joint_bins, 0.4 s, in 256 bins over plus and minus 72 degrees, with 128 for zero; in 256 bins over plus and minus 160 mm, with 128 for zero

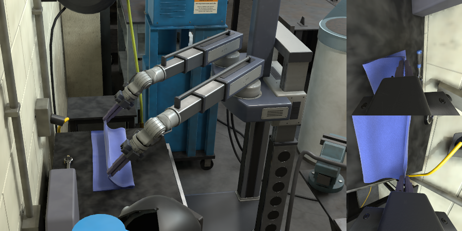R joints -40 110 119 -30 -59 -42, 693 234 75, 67 0 -74, 74 1 67, 4. L joints 43 133 130 31 -61 39, 695 622 74, 66 1 -75, 75 0 66, 4. Torso joints 797. Camera 748 2061 1137, -16 -85 -50, -99 17 4

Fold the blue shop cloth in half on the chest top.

137 159 159 154 107 109 0 119 158 158 100 109 147 0 128
